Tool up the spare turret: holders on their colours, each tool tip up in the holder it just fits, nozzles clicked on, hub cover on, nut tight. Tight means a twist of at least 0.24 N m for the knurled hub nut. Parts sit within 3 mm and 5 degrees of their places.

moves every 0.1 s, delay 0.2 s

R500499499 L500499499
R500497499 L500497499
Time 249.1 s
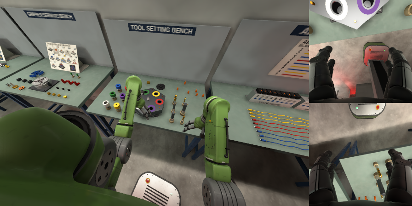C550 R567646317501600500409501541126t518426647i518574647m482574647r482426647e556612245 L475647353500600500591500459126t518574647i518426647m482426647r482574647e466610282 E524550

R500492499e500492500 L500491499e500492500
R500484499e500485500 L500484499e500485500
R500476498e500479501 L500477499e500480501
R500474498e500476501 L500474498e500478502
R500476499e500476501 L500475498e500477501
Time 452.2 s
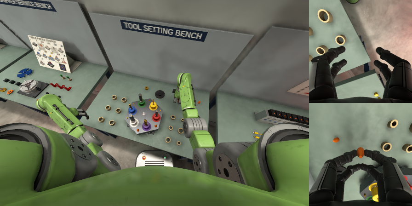C560 R549684365500600501482501402011t519487645i518514645m482505642r482495642e551624289 L368676318500600501430501429071t518543646i518457647m482457647r482543647e427622269 E500560

Ri501468482 B532504557
Ri502468482 B526503548
Ri502468482 B517501533
Ri502468482 B507500514
Ri502468482
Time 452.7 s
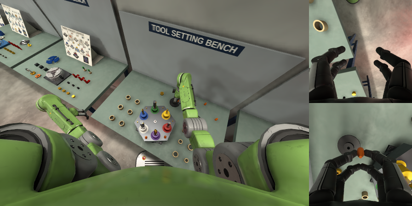C561 R549684362500600500482500402011t519487645i518514645m482505642r482495642e552623283 L369677315501600500430500429071t518543646i518457647m482457647r482543647e429622263 E500560

Ri502468482
Ri502468482
Ri502468482
R499502503500500500500i502468482
R500500501i502468482
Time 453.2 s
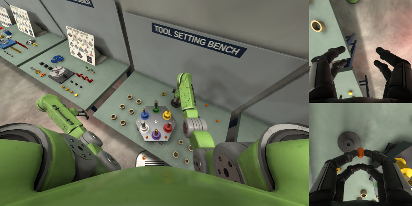C560 R549684364500600501482501402011t519487645i518514645m482505642r482495642e551624288 L368676318500600501430501429071t518543646i518457647m482457647r482543647e428622268 E500560

Ri502468482
Rt499523489i502468482
Ri502468482
R501498499i502467482
R500490500i502467482
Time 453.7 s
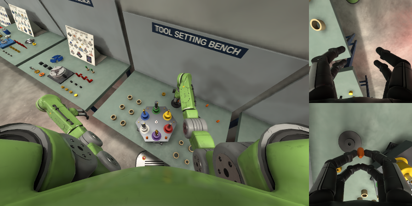C560 R549684363500600501481501402011t518487646i518514645m482505642r482495642e552624286 L369677317501600500430501429071t518543646i518457647m482457647r482543647e428622266 E500560

R497480499i502467482
R489470499500499500500i502467482
R480464498i502467482
R469463496500498500500i502467482
R460466494i502467482
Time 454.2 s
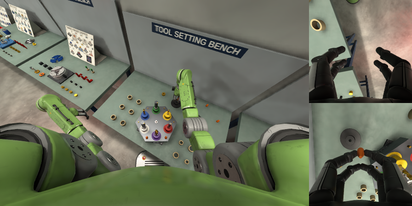C560 R544672363500600501482501402011t517487646i518514646m482505642r482495642e550620286 L369677317501600500430501429071t518543646i518457647m482457647r482543647e428622266 E500560

R456471492499498500500i502467482
R453476490499497500500i502467482
R453480488500497500500i502467482
R453482486500497501500i502467482
R454484481499497501500i502467482
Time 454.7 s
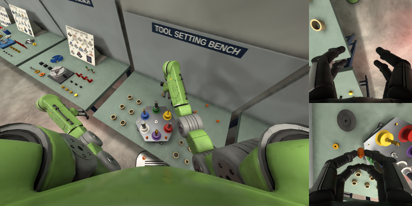C560 R520657359501600501487502401011t517487646i518514646m482505642r482495642e541614286 L369677317501600500430501429071t518543646i518457647m482457647r482543647e428622266 E500560

R455486478499497501500i502467482
R455489475500497501500i502467482
R456491473500497500500i502467482
R458494469500497500500i502467482e485494488 Le499501501
R460498466499497501500i502467482e487496487
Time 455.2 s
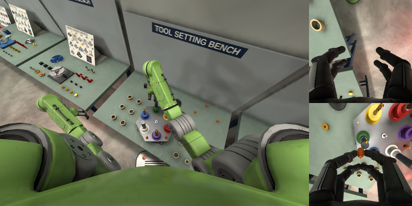C560 R495650347501600501493501400011t517487646i518514646m482505642r482495642e531611283 L369677317501600500430501429071t518543646i518457647m482457647r482543647e428622266 E500560

R462505464499497501500i502467482e489504485
R465513464500497501500i502467482e489509484
R470522465500497501500i502467482e492515485 Le499500501
R475529469i502467482
R481538474500498501500i502467482
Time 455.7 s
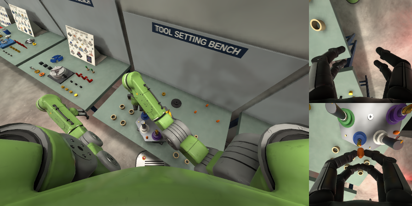C560 R474655329500600501498501400011t517487646i518514646m482505642r482495642e526613274 L369676317501600500430501429071t518543646i518457647m482457647r482543647e429622267 E500560

R487544480i502467482
R492547486i501467482
R496546492i501467482
R499538497500500501500t501523488i501467482
R501528499i501468482
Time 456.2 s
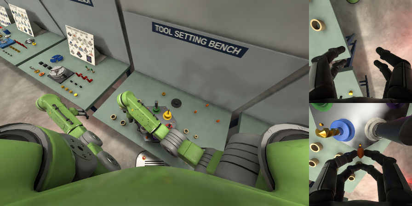C560 R467676319500600501500501400011t517487646i518514646m482505642r482495642e525623270 L369676317501600500430501429071t518543646i518457647m482457647r482543647e429622267 E500560

R501514500i501467482
Ri501467482
Ri501467482
Ri501467482
Ri501467482
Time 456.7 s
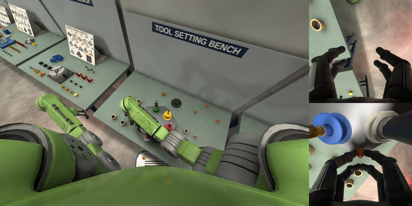C560 R466686319500600501500501400011t518487646i518514646m482505642r482495642e526628269 L369676317501600500430501429071t518543646i518457647m482457647r482543647e429622267 E500560

R501500499i501468482
R502501501i501468482
R502503503i501467482
R501505503i501467482
R500507501i502467482
R500506499i502468482
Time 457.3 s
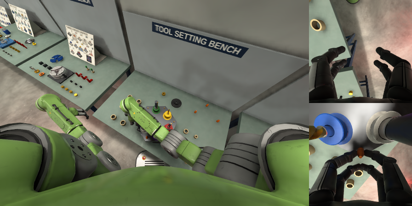C560 R467687320500600501500501400011t518487646i518514646m482505642r482495642e526628269 L369676317501600500430501429071t518543646i518457647m482457647r482543647e429622267 E500560

Ri502467482
Ri502467482
Ri502467482
Ri502467482
R501503499i502467482
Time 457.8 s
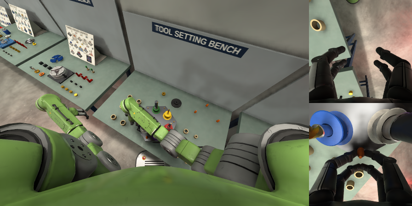C560 R466689321500600501500501400011t518487646i518514645m482505642r482495642e525628270 L369676317501600500430501429071t518543646i518457647m482457647r482543647e428622267 E500560

R502507499i502467482
R502509500i502467482
R502511500i502467482
R502511500t500522488i502467482
Ri502467483
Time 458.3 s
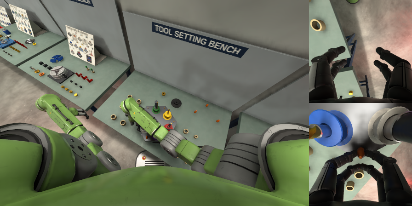C560 R466691321500600501500501400011t518487646i518515645m482505642r482495642e525628270 L369676317501600500430501429071t518543646i518457647m482457647r482543647e428622267 E500560

R502505499
R502500499
R502498499
R501498499
hold
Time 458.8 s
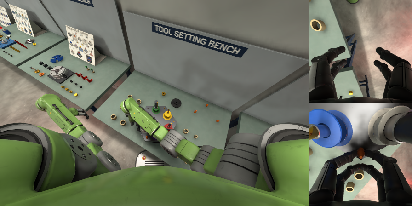C560 R466691321500600501500501400011t518488645i518515645m482505642r482495642e525628270 L369676318501600500430501429071t518543646i518457647m482457647r482543647e428622267 E500560

hold
R501497500
R501497500
R501497500i500466481
hold
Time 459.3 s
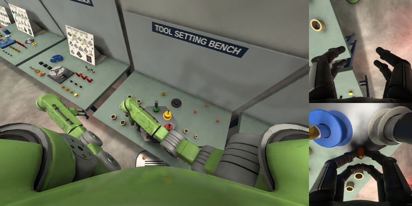C560 R467691320500600501500501400011t518488645i518515646m482505642r482495642e526629269 L369676317501600500430501429071t518543646i518457647m482457647r482543647e429622267 E500560

hold
R501498500t500511495i500482492m500488494r500512494
Rt500501500i500499500m500499500r500501500
Rt500499500i500501500m500501500r500499500
R501495500t500498500i500501500m500501500r500499500
R501484499t500498499i500501499m500501499r500499499
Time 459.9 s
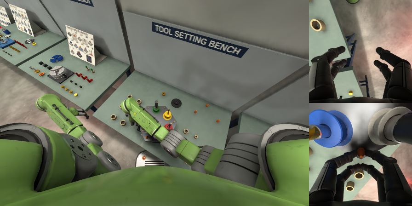C560 R467691321500600501500501400015t518487646i518517647m482506643r482493643e526629270 L369676317501600500430501429071t518543646i518457647m482457647r482543647e429622267 E500560

R501471499t500497500i500501500m500502500r500498500
R501458499t500491501i500508500m500513502r500488502
R501449499t500486501i500512500m500520503r500481503
R500446498i500510500m500519503r500482503
R501448499r500487502
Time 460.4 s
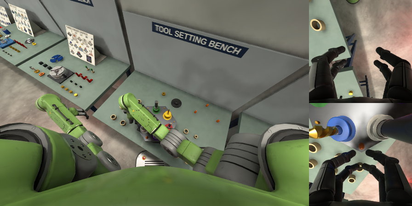C560 R467676321499600502500502400025t518480646i518522646m482513644r482487644e526625270 L369676317501600500430501429071t518543646i518457647m482457647r482543647e429622267 E500560

R511457501499502499500m500506501
R523467504499506500500t500499500
R538478507499510500500e519485496 Le499501501
R549487510499513501500m500501500r500499500e526487493 Le499502501
R553496513500514501500
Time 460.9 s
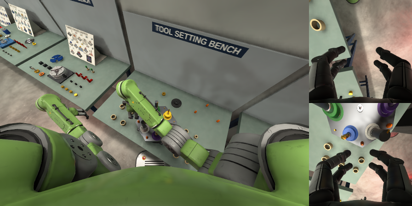C560 R473653322498600502494501400043t518471646i518529646m482529647r482471646e527616271 L369676317501600500430501429071t518543646i518457647m482457647r482543647e429622267 E500560

R553502514500514500500
R553505515500515500500
R553507514500515501500
R553509512500515501500
R552511511501514500500
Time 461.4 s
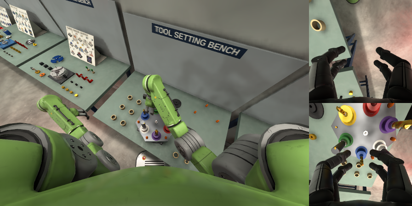C560 R503654331496600502465501406043t518470646i518529646m482530647r482470646e542617266 L369678317501600500430501429071t518543646i518457647m482457647r482543647e428624267 E500560

R552512510501514500500
R551512510501515501500
R551512511501515501500
R551513512501514500500
R552514513501514500500
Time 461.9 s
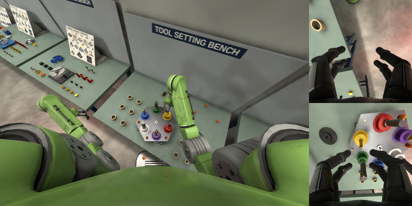C560 R531660338494600505441500419043t518470646i518529646m482530647r482470646e549622263 L369678317501600500430501429071t518543646i518457647m482457647r482543647e428624267 E500560

R553514513501514500500
R552515511501514500500
R550514511502514500500
R549514511502514500500
R550514512502515500500
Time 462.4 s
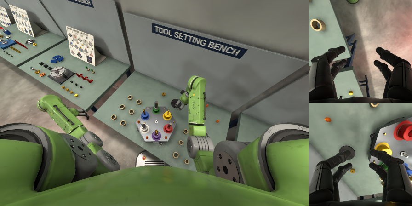C560 R559668345494599508422500438043t518470646i518529646m482530647r482470646e555626266 L369678317501600500430501429071t518543646i518457647m482457647r482543647e428624267 E500560

R551514512502515500500
R551515511502514500500
R549515511502514500500
R549515511502514500500
R549517512502514500500
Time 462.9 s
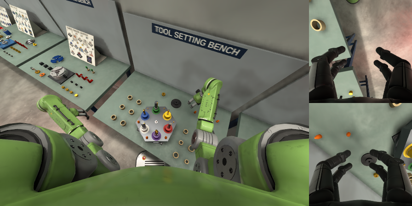C560 R583675351495599512409500458043t518470646i518529646m482530647r482470646e561627271 L369678317501600500430501429071t518543646i518457647m482457647r482543647e428624267 E500560

R549519513502514499500e511501509 Le500496500
R548520512502514499500e521497518
R547521511502513500500e523493519
R545523510502513500500
R542525509502512499500
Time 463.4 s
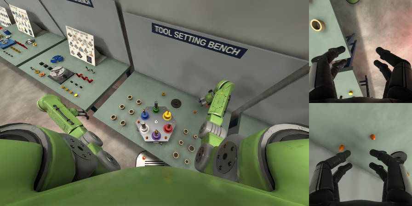C560 R612686359498599515401500486043t518470646i518529646m482530647r482470646e574625283 L369677317501600500430501429071t518543646i518457647m482457647r482543647e428623267 E500560

R531525507502509499500
R519523504502505499500
R508514501501502499500
hold
R499500499
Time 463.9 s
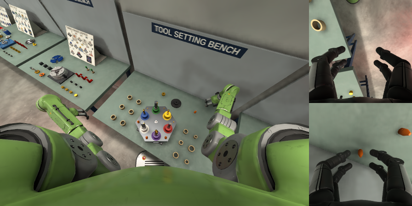C560 R627698362500599517400500499043t518470646i518529646m482530647r482470646e583622289 L368677317500600500430501429071t518543646i518457647m482457647r482543647e427623266 E500560

hold
R499502500
R498513500
R498524500
R499526499
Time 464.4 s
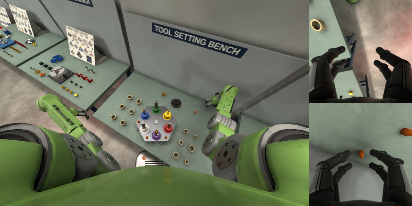C560 R627699363501598517400501499043t518470646i518529646m482530647r482470646e583622290 L369677317501600500430501429071t518543646i518457647m482457647r482543647e428623267 E500560

R500521498
R499512498
R500503498
hold
hold
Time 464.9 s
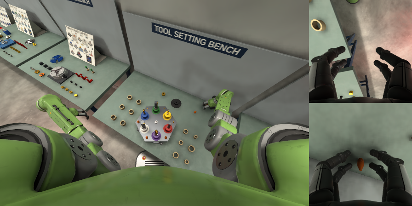C560 R626710362500599517400500499043t518470646i518529646m482530647r482470646e585621292 L369677317500600500430501429071t518543646i518457647m482457647r482543647e428623266 E500560

R500500499t500502500i500498500m500497500r500502500
R499501499t500508500i500492500m500492500r500508500
Rt500511500i500489500m500488500r500512500
Rt500511500i500489500m500488500r500512500
Rt500511500i500488500m500488500r500512500
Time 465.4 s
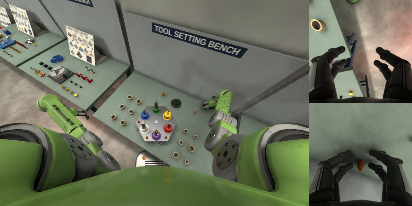C560 R626711362500599517400501499035t518475646i518526646m482525647r482474646e585621292 L369677317500600500430501429071t518543646i518457647m482457647r482543647e428623266 E500560

Rt500502500i500496499m500496499r500504499
Rt500509496i500486494m500485494r500514494
Rt500516492i500476488m500474487r500525487
Rt500522489i500470483m500467481r500533482
Rt500515492i500479488
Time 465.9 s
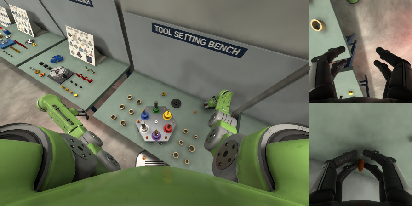C560 R626711362501599517400501499005t518488644i518510643m482514646r482485646e585621292 L369677317501600500430501429071t518543646i518457647m482457647r482543647e428623266 E500560

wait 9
R495494499500497500500t500511494i500485492m500472485r500528485
R489489498500492500500
R481490497500486500500t500513493i500482490m500469483r500530484
R476492497500482500500i500482489m500469482r500531483
R474493497500481500500t500514493i500481489
